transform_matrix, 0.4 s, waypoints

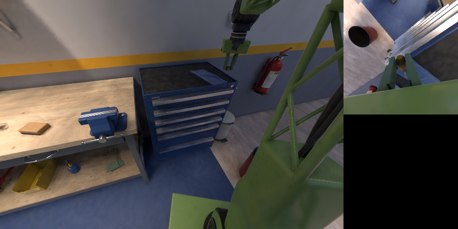R 680 -5 1108, 0 0 -100, 0 100 0, 22. Base. Head 8 42. Camera 23 206 1344, 74 10 -67, 14 -99 0
matrix: -1.000 0.002 -0.001 0.680 0.002 1.000 0.002 -0.005 0.001 0.002 -1.000 1.108; gripper: 0.022
base: 0.000 0.000 0.000
head: 0.138 0.732

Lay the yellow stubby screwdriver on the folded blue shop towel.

matrix: -1.000 0.002 0.000 0.680 0.002 1.000 0.001 -0.005 0.000 0.001 -1.000 1.108; gripper: 0.013
base: 0.000 0.000 -0.022
head: 0.140 0.733
